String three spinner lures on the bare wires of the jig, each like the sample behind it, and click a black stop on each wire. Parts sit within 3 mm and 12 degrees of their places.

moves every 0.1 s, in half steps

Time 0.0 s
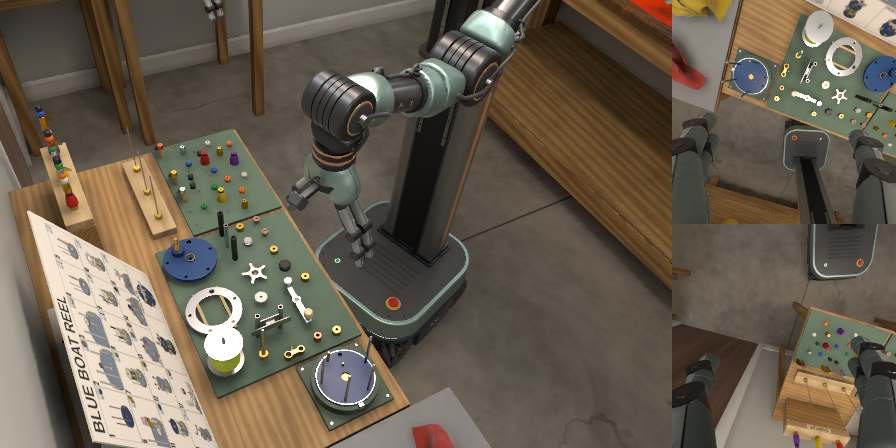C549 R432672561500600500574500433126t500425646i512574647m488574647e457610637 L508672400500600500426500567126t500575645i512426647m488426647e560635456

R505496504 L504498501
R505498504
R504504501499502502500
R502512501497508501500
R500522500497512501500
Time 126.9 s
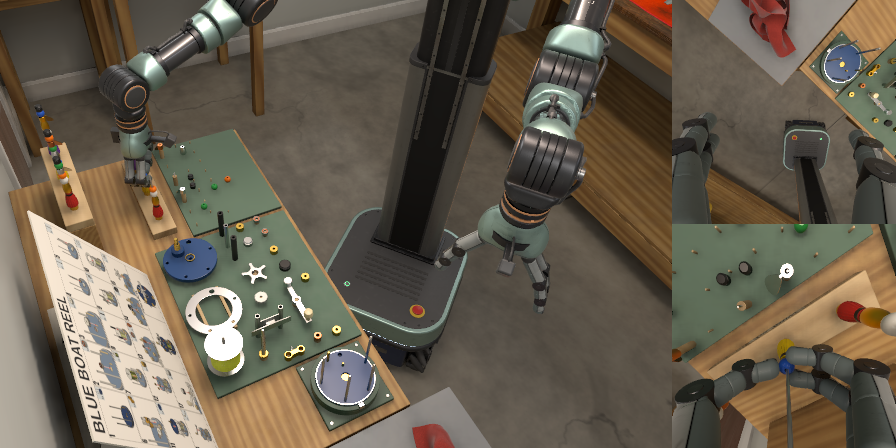C549 R412735485500600500497500400006t500487630i512510631m488510631e466654539 L568672379500600500408500539126t500575645i512426647m488426647e598635450

Rt500496500i500504500m500504500
Rt500495500i500505500m500505500
Rt500497500
Ri500503500m500503500
hold
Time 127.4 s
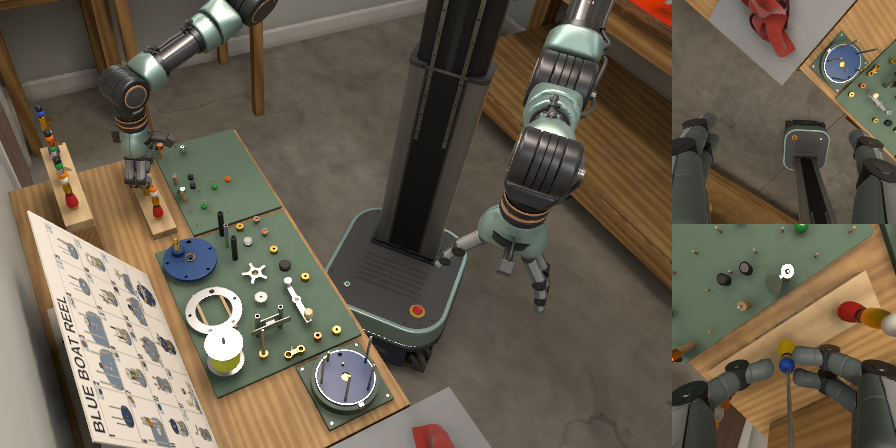C549 R412735485500600500497500400017t500482629i512516631m488516631e466654539 L568672379500600500408500539126t500575645i512426647m488426647e598635450

hold
Rm500501500
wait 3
R514486499
R528476501500498500500
R546478508500494500500
R557488520500492500500
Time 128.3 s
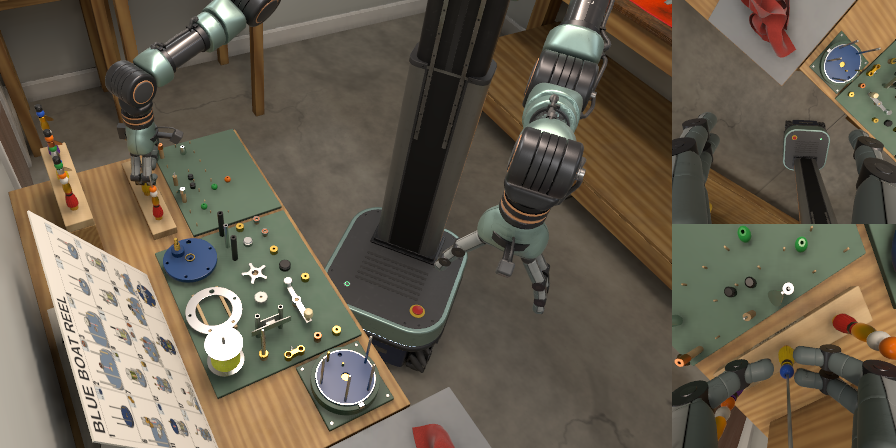C549 R417732485500600500499500400017t500482629i512516631m488517631e468657545 L568672379500600500408500539126t500575645i512426647m488426647e598635450

R550500552500488500500
R535508581500486500500
R517514602498484499500
R508516610498484499500
R503516606500486500500
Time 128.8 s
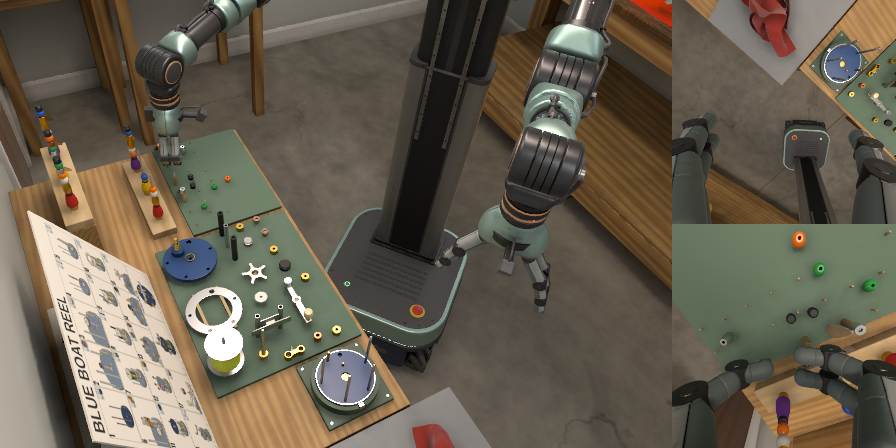C549 R425735505500600500512500401017t500482629i512516631m488517631e468659570 L568672379500600500408500539126t500575645i512426647m488426647e598635450

R502512592500486500500
R502508571501484498500
R503504548501486498500
R502502525500492500500
hold
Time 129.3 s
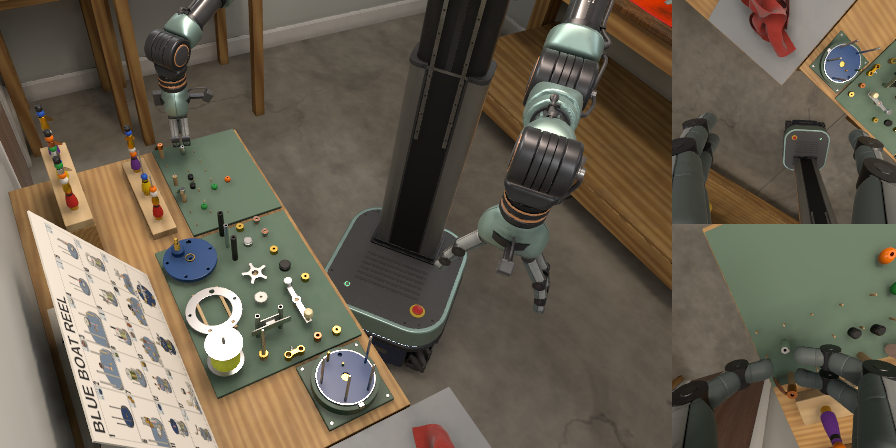C549 R425737522500600500523500403017t500482629i512516631m488517631e465652585 L568672379500600500408500539126t500575645i512426647m488426647e598635450

hold
hold
R503518503
R503538503
R502546501
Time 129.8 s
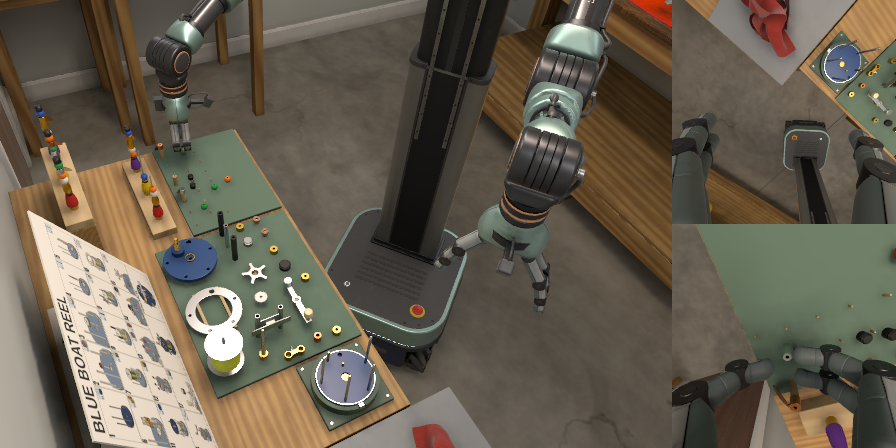C549 R425743522500600500523500403017t500482629i512516631m488517631e467654583 L568672379500600500408500539126t500575645i512426647m488426647e598635450

R503544500
R503536500
R502524501
R503510503
hold
